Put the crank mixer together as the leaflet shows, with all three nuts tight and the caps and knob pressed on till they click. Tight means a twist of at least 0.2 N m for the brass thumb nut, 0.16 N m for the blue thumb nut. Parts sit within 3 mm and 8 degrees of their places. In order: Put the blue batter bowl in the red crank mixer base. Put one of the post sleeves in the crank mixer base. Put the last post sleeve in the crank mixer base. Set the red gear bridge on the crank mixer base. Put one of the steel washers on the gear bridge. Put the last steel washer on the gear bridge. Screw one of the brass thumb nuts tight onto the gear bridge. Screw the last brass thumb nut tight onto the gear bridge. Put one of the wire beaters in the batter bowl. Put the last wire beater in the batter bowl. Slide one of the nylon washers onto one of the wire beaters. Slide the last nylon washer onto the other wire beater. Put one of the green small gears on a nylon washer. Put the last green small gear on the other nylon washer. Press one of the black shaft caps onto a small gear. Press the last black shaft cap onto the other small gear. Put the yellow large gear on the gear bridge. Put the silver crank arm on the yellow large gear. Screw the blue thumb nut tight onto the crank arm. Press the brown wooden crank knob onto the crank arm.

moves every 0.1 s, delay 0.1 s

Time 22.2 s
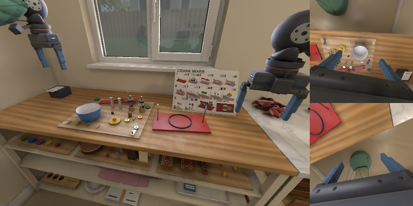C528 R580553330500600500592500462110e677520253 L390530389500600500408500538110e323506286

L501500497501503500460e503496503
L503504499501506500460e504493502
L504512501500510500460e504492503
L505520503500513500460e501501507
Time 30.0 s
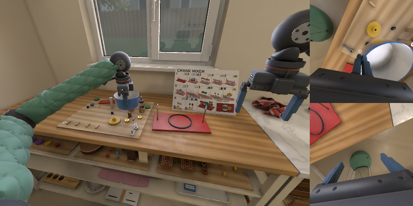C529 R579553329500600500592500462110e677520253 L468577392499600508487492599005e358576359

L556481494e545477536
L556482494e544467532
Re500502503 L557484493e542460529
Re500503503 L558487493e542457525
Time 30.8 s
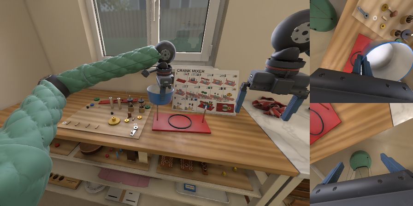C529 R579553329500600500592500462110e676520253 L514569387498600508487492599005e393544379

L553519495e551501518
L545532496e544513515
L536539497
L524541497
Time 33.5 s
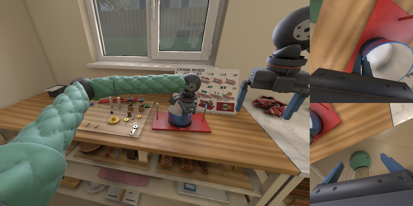C529 R579552329500600500592500462110e676519252 L538600384499600508487492599005e413554386

hold
L500500499
L500502499
L499503499
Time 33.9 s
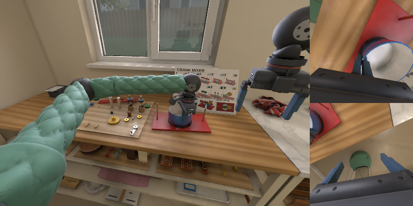C529 R579552329500600500592500462110e676519252 L538601384499600508487492599005e413555386

L499503500
hold
hold
hold
L499500499500500500514
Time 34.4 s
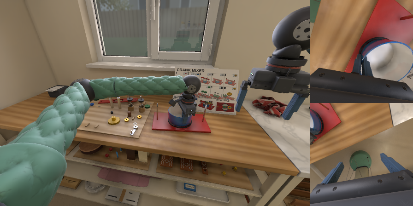C529 R579552329500600500592500462110e676519253 L538602385499600508487492599005e413555386

hold
hold
hold
hold
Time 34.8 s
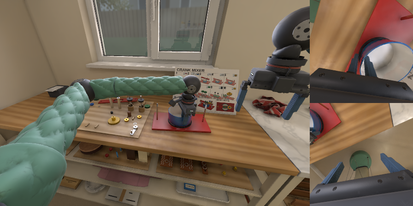C529 R579552329500600500592500462110e676519253 L538602384499600508487492599019e413556386

hold
L499489500500500500513
L500480500
L500473499
L498473499
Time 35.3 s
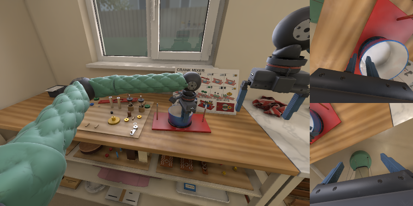C529 R579552329500600500592500462110e676519252 L538596385499600508487492599032e413553386

L491474503500502500500
L482475508500504500500
L470478514499506500500e475492493
L460482518499508500500
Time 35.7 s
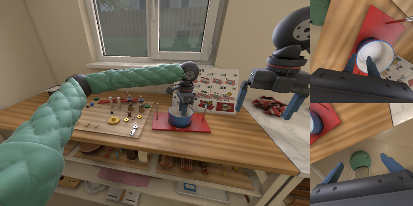C529 R579553329500600500592500462110e675519253 L531586388499600508492492599032e407549384

L454484522499510500500
L450488523499511500500
L449489525499511500500
L450492523499510500500e462503483
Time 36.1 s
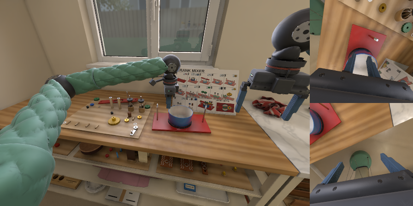C529 R579553329500600500592500462110e676520253 L512582398501600506506494600032e389550378

L449492524499511501500e462503482
L449493524499511501500e466502482
L450495524499511501500
L450497524499510500500
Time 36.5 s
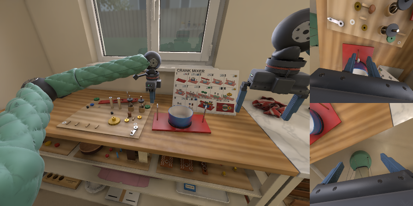C529 R579553329500600500592500462110e676520253 L491580409501600504522496597032e373550370

L450498523499510500500
L448498525500511501500
L450499524500511501500e477502483
L449500524499511501500
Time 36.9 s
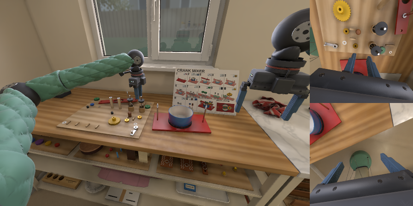C529 R579553329500600500592500462110e676520253 L471580419501600503537497593032e360552361

L449501524499511501500
L450503524500511501500
L450504524500511501500
L449505523499511501500e487503488
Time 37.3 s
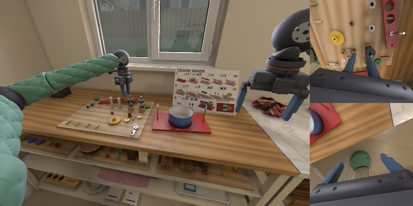C529 R579553329500600500592500462110e677520253 L450582430501600501551498586032e351554354

L451506523499510501500e489500489
L453508522500510501500
L459509519500509501500
L466509515500507501500
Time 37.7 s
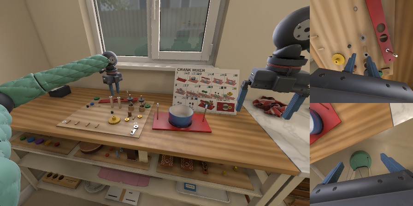C529 R579552329500600500592500462110e677519252 L430584439500600500563500578032e346554348

L477508511500505500500
L485506507501504500500
L493502503
hold
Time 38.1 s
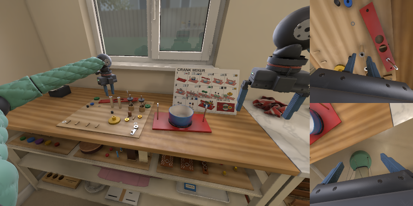C529 R579552329500600500592500462110e677519252 L423588443500600500568500574032e344555347

hold
hold
hold
L501498498
hold
hold
hold
L501498499
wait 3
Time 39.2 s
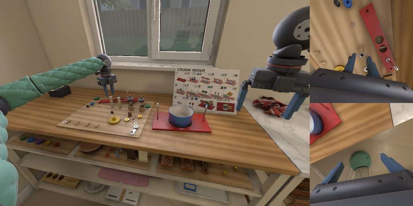C529 R579552329500600500592500462110e677519252 L423588443500600500567500574032e344555347

L501505499
L501512500
L501516500
L500516500
L500513499
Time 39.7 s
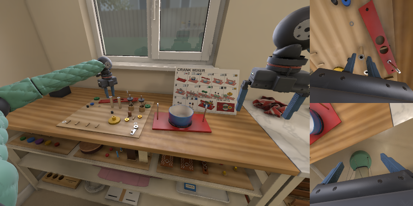C529 R579552329500600500592500462110e677519252 L424593444500600500567500574032e344557346

L501508498500500500500
L501502498
hold
hold
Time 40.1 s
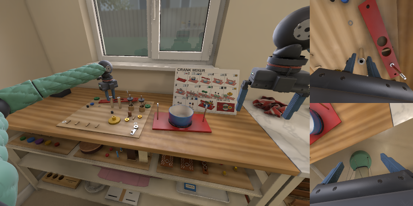C529 R579552329500600500592500462110e677519252 L423597444500600500567500574032e344558346

L500498499500500500484
hold
hold
hold
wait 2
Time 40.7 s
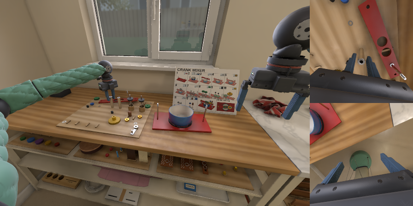C529 R579552329500600500592500462110e677519252 L423597444500600500567500574019e344558346

L501497499
L501492499
L501484498500500500496
L500476498
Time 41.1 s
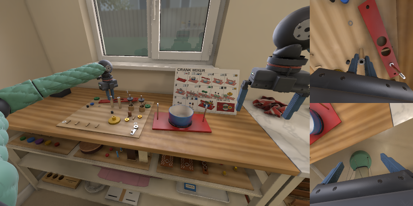C529 R579552329500600500592500462110e677519252 L424594443500600500567500574019e344557346

L500472499
L501474499
L501481499
L501489499
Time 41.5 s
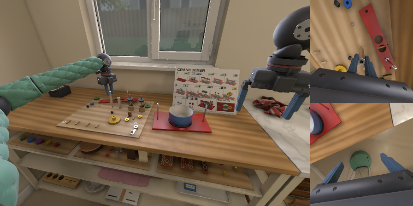C529 R579552329500600500592500462110e677519252 L424585444500600500567500574019e345555348

hold
hold
hold
L502489497
L505479496e507493507
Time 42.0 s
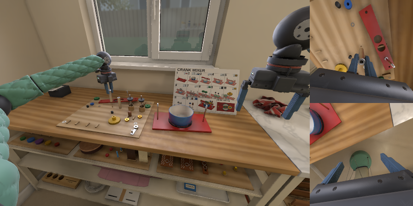C529 R579552329500600500592500462110e677519252 L424583443500600500567500574019e345555348

L513471493e511490511
L521470489
L532469484
L538471480
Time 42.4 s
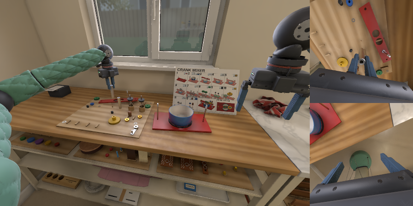C529 R579552329500600500592500462110e677519252 L431572440500600500567500574019e348551351

L544475477
L545479476e521490518
L546483476
L548484476
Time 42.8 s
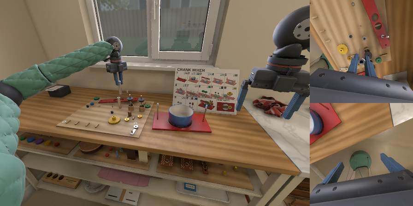C529 R579551329500600500592500462110e676519252 L449563430500600500567500574019e355547356

L549487475
L548490475
L548492475e527494520
L549493475e529491520
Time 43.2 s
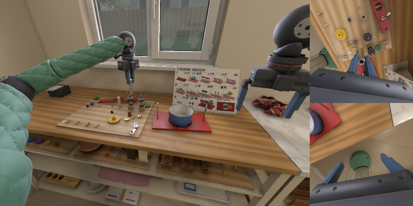C529 R579551329500600500592500462110e676519252 L469559421500600500567500574019e364545363

L550494474e531490520
L549496474e532483518
L548498475e530483516
L544499477e530489516
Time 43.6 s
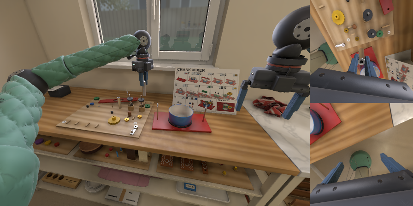C529 R579552329500600500592500462110e676519253 L489559411500600500567500574019e375539369

L540502479e530496516
L533502483
L524502487
L516502491
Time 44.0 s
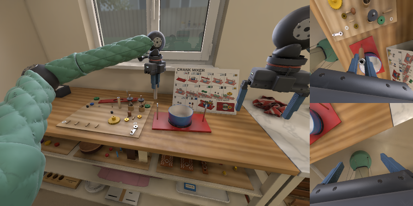C529 R579552329500600500592500462110e676519253 L503560403500600500567500574019e384537374

L507500495
hold
hold
L500499499
hold
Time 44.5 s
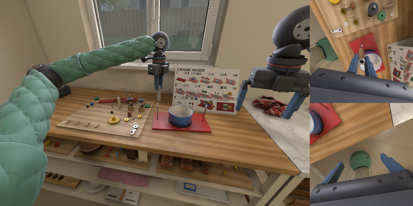C529 R579552329500600500592500462110e676519253 L504561402500600500567500574019e385537375

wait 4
L500499499
hold
hold
hold
L497504500
L495510502
